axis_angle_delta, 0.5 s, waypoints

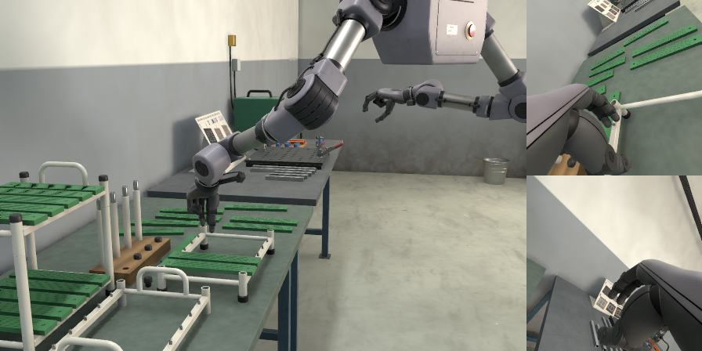R 394 -282 350, 62 11 -78, 74 24 63, 43, tips 15 18 124, 23 76 125, 5 76 125, -11 40 66, -27 38 59. L 338 494 106, 1 -1 -100, -92 38 -1, 50, tips 15 -14 124, 23 -80 126, 5 -80 126, -11 -40 66, -27 -38 60. Base. Camera -844 1331 556, 73 -64 -21, -66 -75 0

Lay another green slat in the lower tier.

right position: 0.0 0.0 0.0; rotation: 0.53 0.05 0.85 0.1; gripper: 4.3; thumb: 0.0 0.0 0.0; index: 0.0 0.1 0.0; middle: 0.0 0.0 0.0; ring: 0.0 0.0 0.0; little: 0.0 0.0 0.1
left position: 9.1 -2.7 -0.5; rotation: 0.01 0.00 1.00 33.4; gripper: 5.1; thumb: 0.0 0.0 0.0; index: 0.0 0.0 0.0; middle: 0.0 0.0 0.0; ring: 0.0 0.0 -0.1; little: 0.0 0.0 0.0
base: 0.0 0.0 0.0
